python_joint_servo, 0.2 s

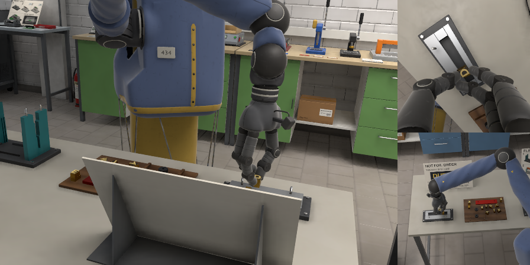R joints 119 7 -124 89 -63 25 -122, 828 39 953, 6 -5 -100, 37 -93 7, 2, tips 0 -18 177, 15 20 180, -15 -6 164. Torso joints 604. Base. Camera 1599 -323 1358, -90 26 -35, 26 97 4
arm.servo_j([2.083, 0.131, -2.163, 1.561, -1.104, 0.438, -2.133])
arm.gripper.move(0.002)
arm.move_thumb(0.000, -0.018, 0.177)
arm.move_index(0.015, 0.020, 0.180)
arm.move_middle(-0.015, -0.006, 0.164)
torso.move(0.604)
base.move(0.000, 0.000, 0.000)

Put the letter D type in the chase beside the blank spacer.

arm.servo_j([2.072, 0.095, -2.183, 1.528, -1.124, 0.459, -2.156])
arm.gripper.move(0.000)
arm.move_thumb(0.000, -0.011, 0.174)
arm.move_index(0.015, 0.013, 0.178)
arm.move_middle(-0.015, -0.007, 0.164)
